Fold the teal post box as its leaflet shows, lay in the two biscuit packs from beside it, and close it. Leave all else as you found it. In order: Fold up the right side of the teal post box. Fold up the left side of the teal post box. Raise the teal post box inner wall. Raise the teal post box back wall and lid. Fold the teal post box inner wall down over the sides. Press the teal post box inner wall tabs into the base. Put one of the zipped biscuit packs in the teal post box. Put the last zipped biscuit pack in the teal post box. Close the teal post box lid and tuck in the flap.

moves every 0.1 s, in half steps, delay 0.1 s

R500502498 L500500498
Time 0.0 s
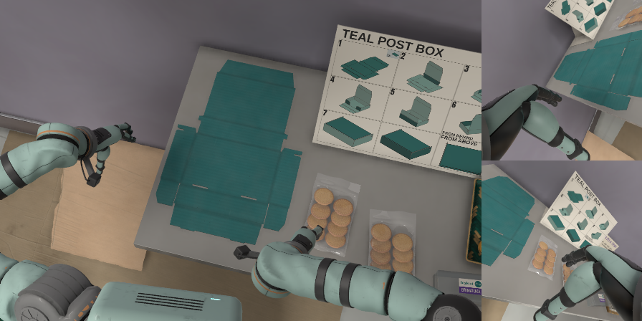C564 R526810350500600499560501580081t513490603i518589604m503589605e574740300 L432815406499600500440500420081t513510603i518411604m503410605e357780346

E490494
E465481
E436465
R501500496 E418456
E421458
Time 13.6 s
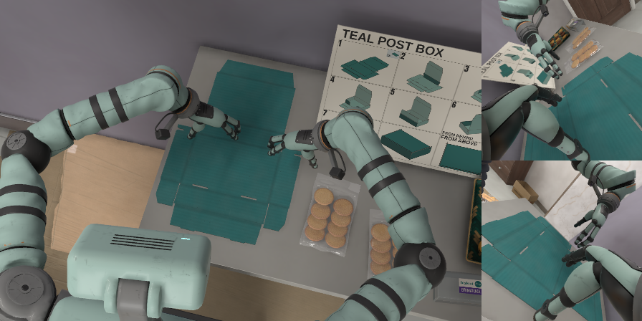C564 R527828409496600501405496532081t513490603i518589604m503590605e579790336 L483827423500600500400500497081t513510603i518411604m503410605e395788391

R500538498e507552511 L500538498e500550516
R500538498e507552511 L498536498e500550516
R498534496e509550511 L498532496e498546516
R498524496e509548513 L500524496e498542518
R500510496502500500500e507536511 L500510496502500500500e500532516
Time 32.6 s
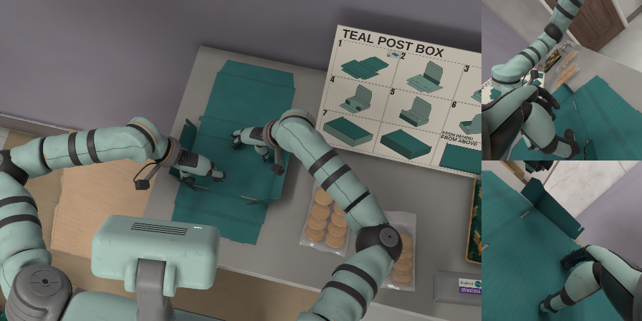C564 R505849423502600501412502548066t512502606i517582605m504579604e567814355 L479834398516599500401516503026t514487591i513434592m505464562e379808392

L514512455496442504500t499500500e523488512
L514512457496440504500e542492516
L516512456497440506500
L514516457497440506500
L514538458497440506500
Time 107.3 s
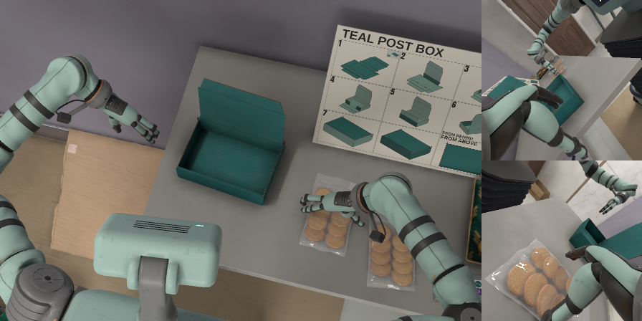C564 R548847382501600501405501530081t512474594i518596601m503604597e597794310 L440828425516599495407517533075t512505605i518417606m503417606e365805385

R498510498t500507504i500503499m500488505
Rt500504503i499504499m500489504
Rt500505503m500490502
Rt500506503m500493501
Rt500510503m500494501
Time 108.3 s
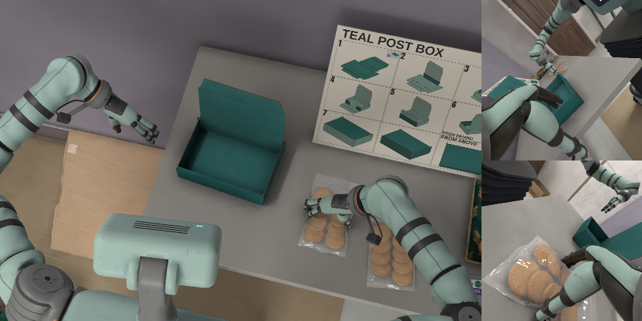C564 R547850382500600501405500530078t513492604i517582606m504584605e597795311 L440828425516599495407517533075t512505605i518417606m503417606e365806385

Rt500514502i500494500m500494500
hold
Rt499512502i500495500
Rt499511501i500495500m500497501
Rt500508500m500497500
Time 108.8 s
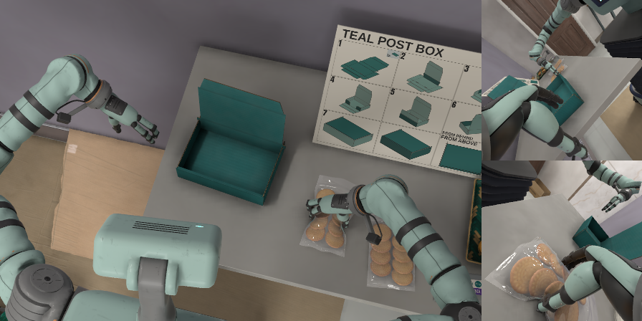C564 R548850382501600501405501530060t514503606i518575607m503576605e597795311 L440828425516599495407517533075t512505605i518417606m503417606e365806385

Rt500507500
hold
Rt500504500i500497500
Rt500501499i500499499m500501500
Rt500499499i500500499
R502506498t500498499i500501499
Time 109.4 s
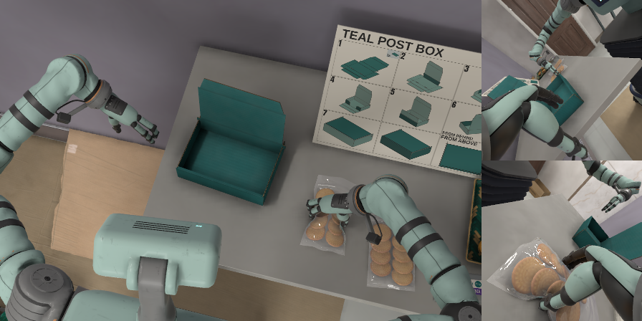C564 R547850382501600501405501530058t513504606i518575606m503574605e597795311 L440828425516599495407517533075t512505605i518417606m503417606e365806385

R502500498i500499500m500499501
R502492498i500499500m500499500
R500476498500500500500i500499500
R500462498m500499500
R500452498
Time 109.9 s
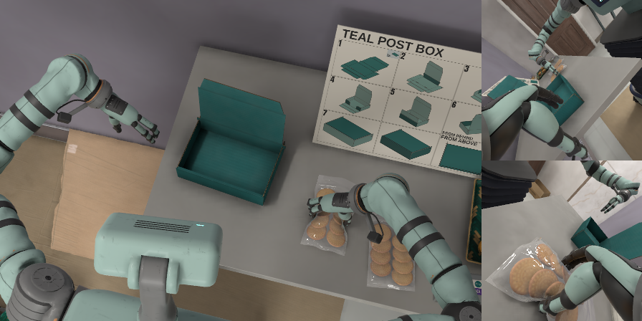C564 R548847382501600501405501530061t513501605i518575605m503574605e597794311 L440828425516599495407517533075t512505605i518417606m503417606e365806385

R498448500t500499500
R498450500
R500458498
R500476498
hold
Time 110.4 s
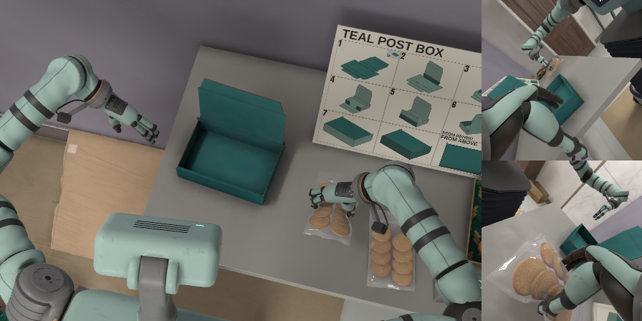C564 R548834382501600501405501530062t513499605i518575605m503574605e597789310 L440828425516599495407517533075t512505605i518417606m503417606e365805385

hold
Ri500501500
hold
hold
Ri500499500
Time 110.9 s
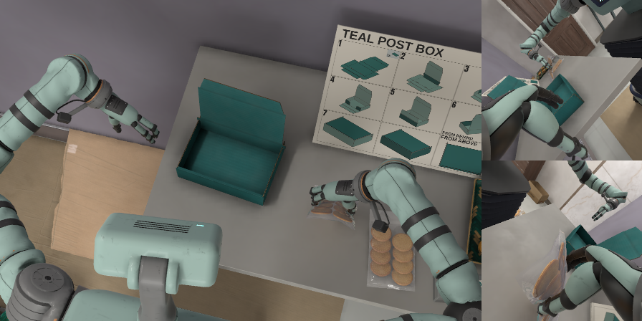C564 R548833383501600501405501530063t513499605i518576605m503574605e597789310 L440828425516599495407517533075t512505605i518417606m503417606e365806385

hold
Rt500499500i500504500m500507500
hold
Ri500504500
Rt500499500
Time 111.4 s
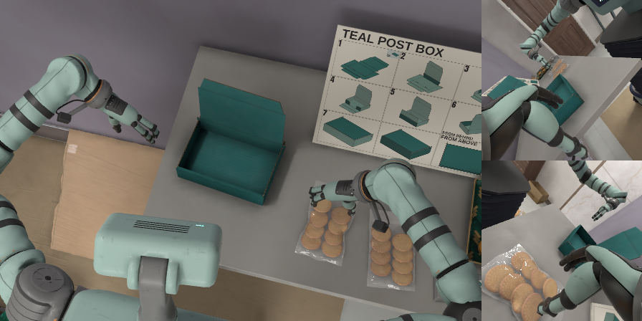C564 R548833383501600501405501530067t513499605i518579605m503578605e597789310 L440828425516599495407517533075t512505605i518417606m503417606e365806385

Rt500498500i500502500m500502500
R497508488t500493499i500507500m500507500
R492514477t500488497i500512497m500513498
R492522479t500485494i500515494m500516495
R497530490t502483491i500517490m500516491
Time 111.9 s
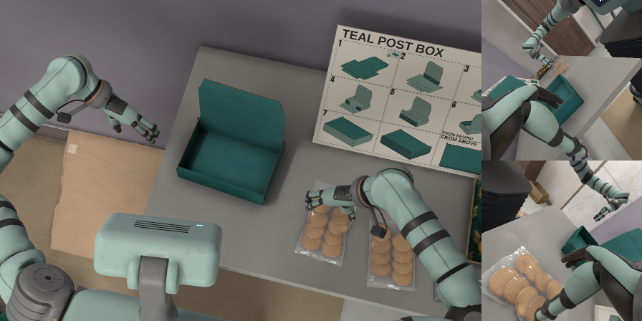C564 R547835380501600501405501530081t513490603i518589604m503590605e597788308 L440828425516599495407517533075t512505605i518417606m503417606e365806385

R500534498t500485491i500514491m500512492
R502536500t498491493i500509493m500510493
R500532498t499495496
R498530496m500503498
R498520496
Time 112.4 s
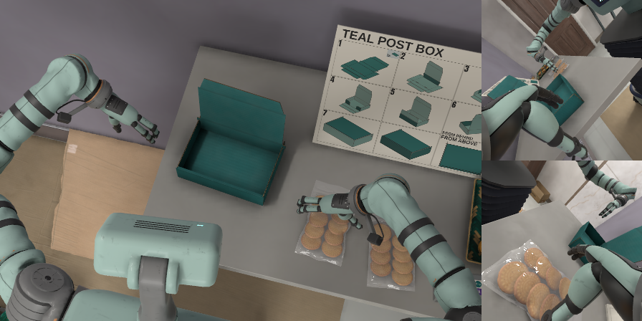C564 R547844379501600501405501530081t512473593i518605593m503606594e597792308 L440828425516599495407517533075t512505605i518417606m503417606e365806385

hold
L500502498
hold
R500502498t500501500m500499501
R500516498t500506504i500494504m500493505
R500534498t500512507i500489508m500488508
R500530498i500489508m500488508
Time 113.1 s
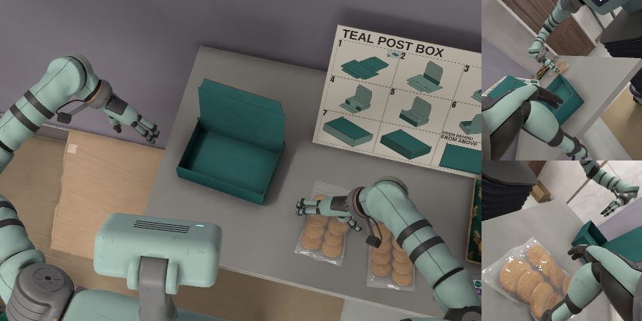C564 R547847379501600501405501530081t513474594i518605594m503605596e597793308 L440828425516599495407517533075t512505605i518417606m503417606e365806385

R500514498t500507505i500489507m500488507
Rt500504503i500488506m500488504
Rt500503502i500487504m500487503
Rt500505502i500488502m500487501
Rt500509503i500494500
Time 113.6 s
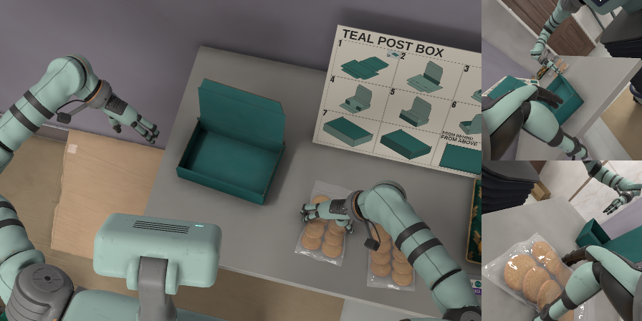C564 R546850379501600501405500530081t513485601i518587605m503590604e597795309 L440828425516599495407517533075t512505605i518417606m503417606e365806385

R502506498t500512503i500496500m500493501
Rt500511502i500496500m500493501
hold
Rt500506500
Rt500505500
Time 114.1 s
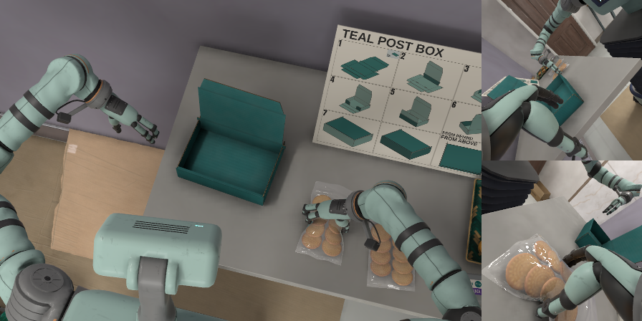C564 R546850379500600501405500530072t513497604i518579605m503584605e597795309 L440828425516599495407517533075t512505605i518417606m503417606e365806385

Rm500494501
hold
hold
hold
hold
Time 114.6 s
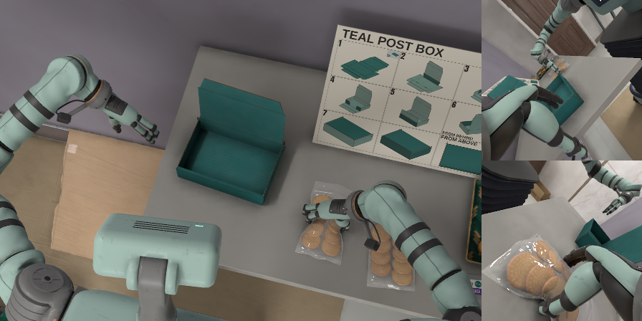C564 R546850379500600501405500530069t513499604i518578605m503583605e597795309 L440828425516599495407517533075t512505605i518417606m503417606e365806385

Ri500498500m500499500
Rt500508501i500495501m500497501
Rt500514501i500491501m500495501
Rt501517500i500490500m500493500
Rm500494500
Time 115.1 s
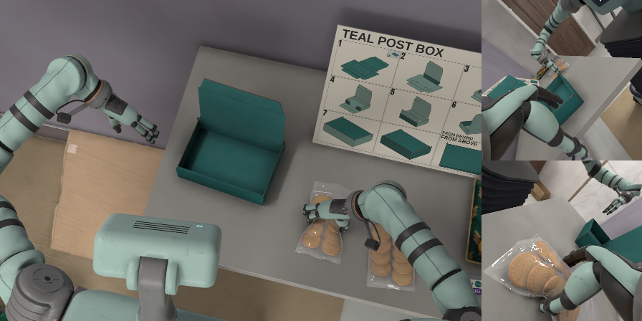C564 R546850379501600501405500530062t513504605i518574606m503582605e597795309 L440828425516599495407517533075t512505605i518417606m503417606e365806385

Rt501512499i500492499m500495500
Rt500508499m500495500
Rt500505500m500495500
Ri500497500m500494500
Rt500502500
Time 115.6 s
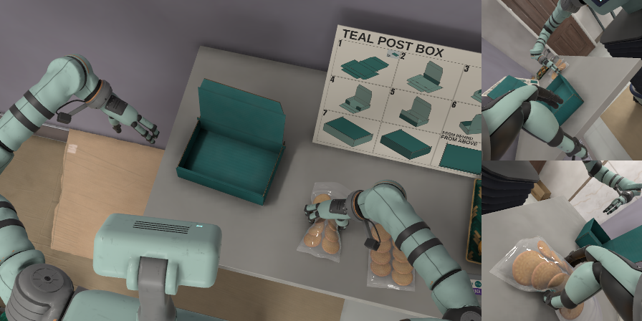C564 R546850379501600501405501530046t513512604i518567605m503575605e597795309 L440828425516599495407517533075t512505605i518417606m503417606e365806385

hold
R500506498t500501500i500499500
R500500498
R500492498t500501500
R500484498
R500478496
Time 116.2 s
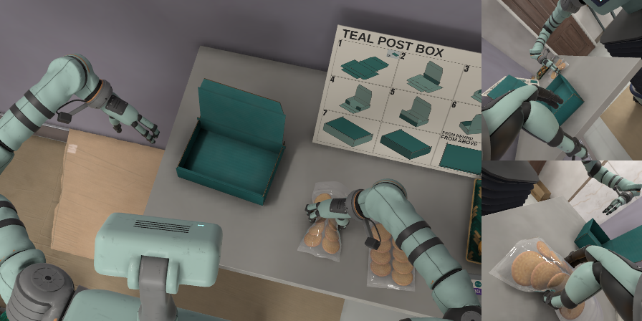C564 R547848379501600501405501530044t513512604i518566605m503572605e597794309 L441828425516599495407517533075t512505605i518417606m503417606e365806385

R500474496
R498476498
hold
hold
hold
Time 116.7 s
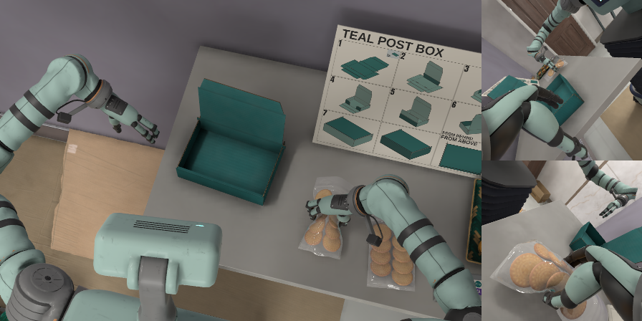C564 R546843379501600501405501530044t513512604i518566605m503572605e597792308 L440828425516599495407517533075t512505605i518417606m503417606e365806385

R500500498
hold
hold
R500502498
hold
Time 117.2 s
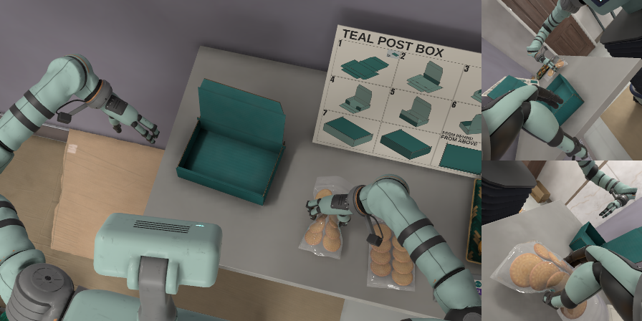C564 R546843379501600501405501530044t513512604i518566605m503572605e597792308 L440828425516599495407517533075t512505605i518417606m503417606e365806385

hold
hold
hold
hold
hold
R498480498e498486504
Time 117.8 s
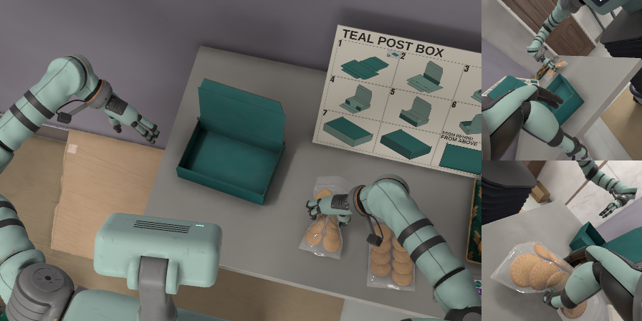C564 R547843379501600501405501530044t513512604i518566605m503572605e597792308 L440828425516599495407517533075t512505605i518417606m503417606e365806385

R496458500
R492450501
R486452503500504500500
R477464512500528500500
R470478519500552500500
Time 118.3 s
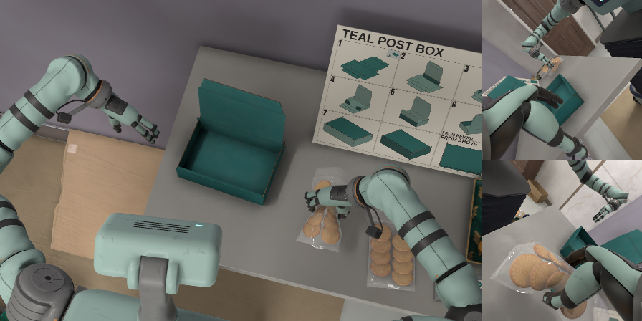C564 R544832380501600501406501534044t513512604i518566605m503572605e597787308 L440828425516599495407517533075t512505605i518417606m503417606e365806385

R466486521500562500500
R464490523500564502500
R466492523502564502500
R466492523502564500500
R466492523502564500500
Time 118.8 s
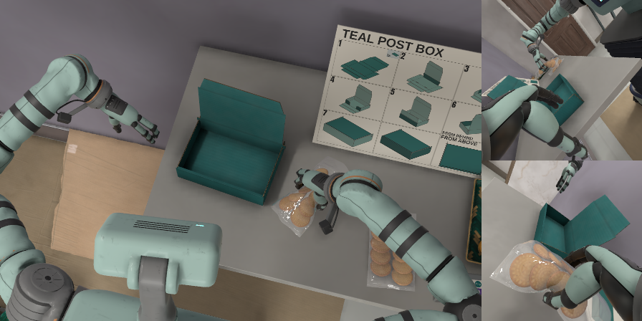C564 R535828387501600499441501581044t513512604i518566605m503572605e596784311 L440828425516599495407517533075t512505605i518417606m503417606e365806385

R466492525502564500500
R462492528502562500500
R457494532502560500500
R438500542502550500500
R418502550502538498500
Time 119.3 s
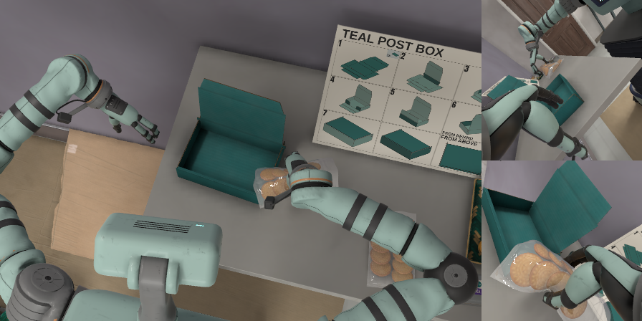C564 R524826396500600499496501600044t513512604i518566605m503572605e590784329 L440828425516599495407517533075t512505605i518417606m503417606e365806385

R411504555500534498500
R407506555500534500500
R409508555502532500500
R416512552502530498500
R428532541502524498500
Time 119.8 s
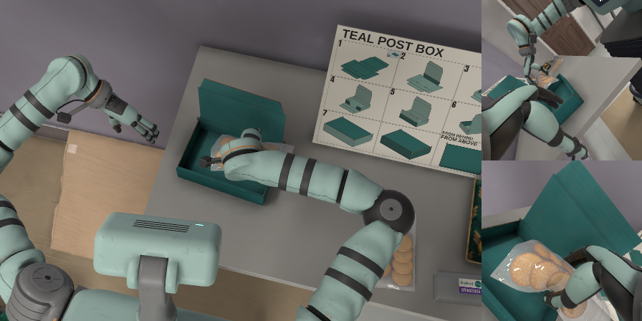C564 R500827413501600498528502596044t513512604i518566605m503572605e565781357 L440828425516599495407517533075t512505605i518417606m503417606e365806385

R444556529502514500500
R471568515502506502500
R496570500
R504558496
R502544498
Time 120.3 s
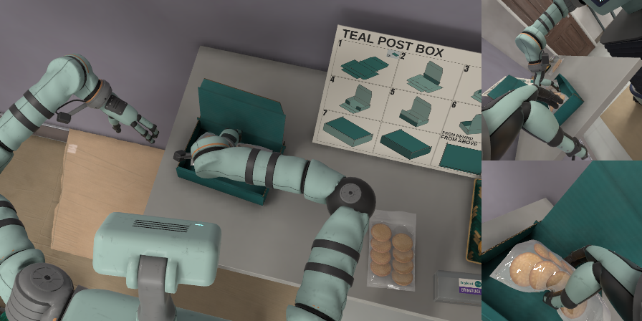C564 R491843419501600498538501593044t513512604i518566605m503572605e550788366 L440828425516599495407517533075t512505605i518417606m503417606e365806385

R500530498
R500520496
hold
hold
hold
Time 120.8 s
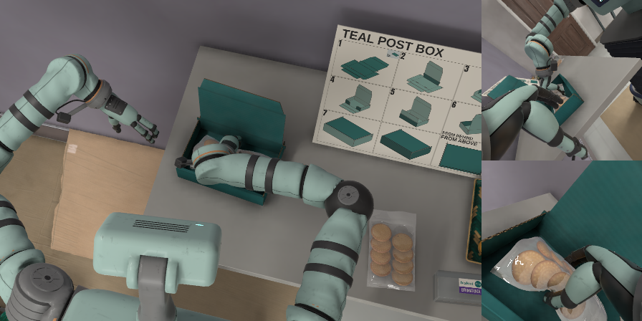C564 R490848418500600499537501593044t513512604i518566605m503572605e550792367 L440828425517599495407517533075t512505605i518417606m503417606e365806385

hold
hold
R502500498
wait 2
R502502498t499500500
R502504498t500494501i500506502m500504501
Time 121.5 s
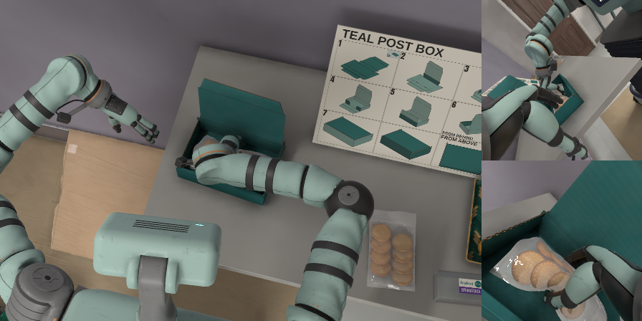C564 R490848419500600499537501593044t513512604i518566605m503572605e550792367 L440828425517599495407517533075t512505605i518417606m503417606e365806385

Rt500485501i500516501m500512501
Rt500479499i500518500m500516500
Rt500482497i500516497m500513499
Rt500490498
R502488496t500496499
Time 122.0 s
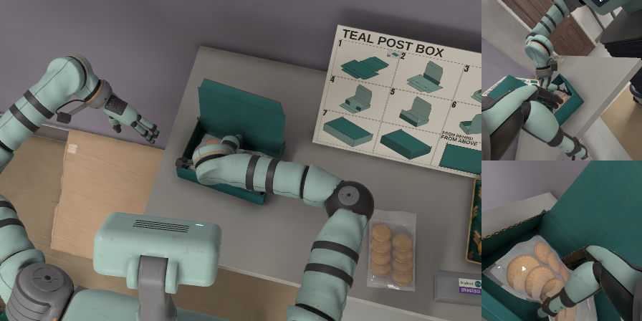C564 R491849419500600499537501593081t513493604i518586605m503587606e550793367 L440828425517599495407517533075t512505605i518417606m503417606e365806385

R502472496
R502456498
R502442496
R499430486
R494432478
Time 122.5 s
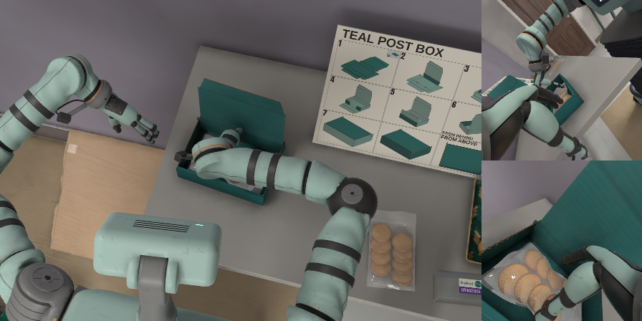C564 R491839418500600499537501593081t513489603i518586605m503589605e551786366 L440828425517599495407517533075t512505605i518417606m503417606e365806385

R496458482
hold
hold
hold
R521498484500486500500t500498499i500506498m500502499
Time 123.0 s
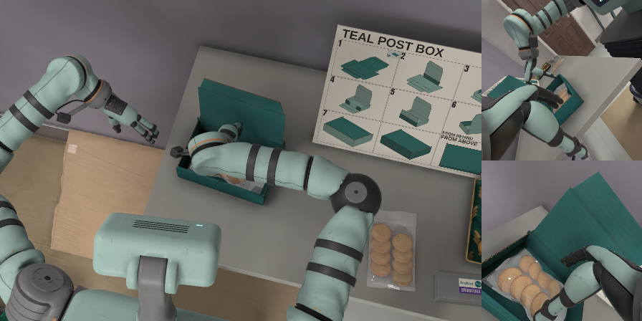C564 R490830415500600499537501593081t513489603i518586605m503589605e551780365 L440828425517599495407517533075t512505605i518417606m503417606e365806385

R545494468500470500500t500493496i500513494m500508496
R566494454500458500500t502488493i500516491m500513492
R579496446500448500500t502486491i500515491m500515491
R585494442500444500500t502490493i500512491m500510493
R587492442500444500500t499494496i500510492
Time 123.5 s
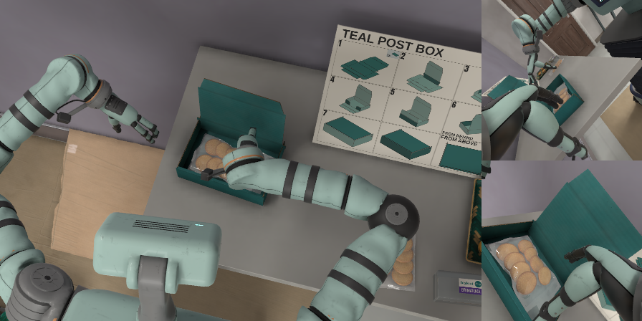C564 R503828406501600499507500600081t514478597i517599600m503601598e571784353 L440828425517598495407517533075t512505605i518417606m503417606e365806385

R585492442498444500500t500498498
R583492444498444498500t498499498i500501498
R585496446498444500500t499500499
R587500446498444500500
R592508449498446500500
